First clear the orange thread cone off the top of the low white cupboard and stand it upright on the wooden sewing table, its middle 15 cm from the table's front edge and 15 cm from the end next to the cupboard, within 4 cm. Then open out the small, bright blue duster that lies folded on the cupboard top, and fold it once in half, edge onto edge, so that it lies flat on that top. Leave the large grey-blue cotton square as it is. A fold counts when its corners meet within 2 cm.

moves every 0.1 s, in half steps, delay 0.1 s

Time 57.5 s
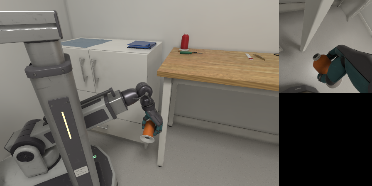C529 R510636399465594498593534487045t514514623i521573623m504575623r487576620l472570607e478588393

R498452501e500454500
R500446500t501529492i500483497e500448500
R500452500t501527492i500484497m500489497r501495499e502454499
R500456500t501526493e502458499
R498462501t500525493i500485497e501462497
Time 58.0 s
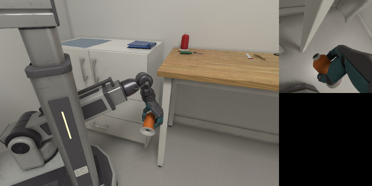C529 R510624400465594498593534487045t515514623i521573623m504575623r488576619l472570607e479576393

R498458501r500496500e500460500
R498462501m500490497e500462500
R500458500t500528492i499484497m500489497e502460499
R500460500r500495499e502462499
R498466501t501530491i499482497m501488497r501494499e502466499
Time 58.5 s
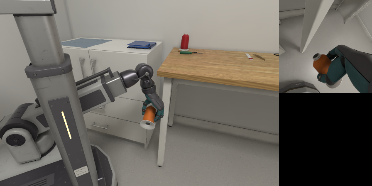C529 R510613400465594498593534487045t515514622i521574623m504576623r488576620l472570607e479563393

R498462501t501531490i499481496e500462500
R499454503t501532490m501487497e502456499
R500458500e502460499
R500462500e500462500
R498460501e502462499
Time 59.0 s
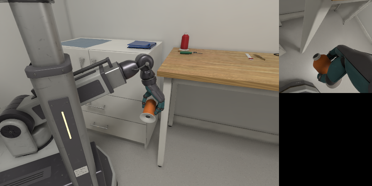C529 R510602399465594498593534487045t515514622i521573623m504575623r488576620l472570607e479553393

R498460501e500460500
R498456501t500530491i500483497m500488497r500495499e502456499
R500452500e502452499
R498450501e502452499
R498452501e502454499
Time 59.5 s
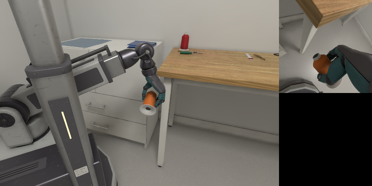C529 R510592399465594498593534487045t515514623i521573623m504575623r488576620l472570607e478544393

R499452503t500528492e502454499
R501458502e503460498
R498464501e502466499
R498460501t500527492i499484497m500489497e502462499
R498458501r500496499e501458497
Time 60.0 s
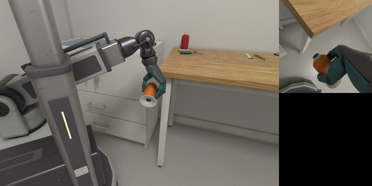C529 R510581400465594498593534487045t515514623i521573623m504575623r488576619l472570607e479533393

R500452500e503454498
R500452500i500484497e501452497
R498454501e502454499
R498452501e502454499
R498452501e502454499
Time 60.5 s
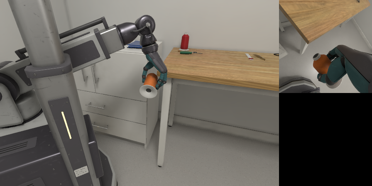C529 R510568400465594498593534487045t515514622i521573623m504575623r487576619l472570607e478518393

R498452501e502454499
R498452501e502454499
R498452501e502454499
R498454501e502454499
R499452503e502454499
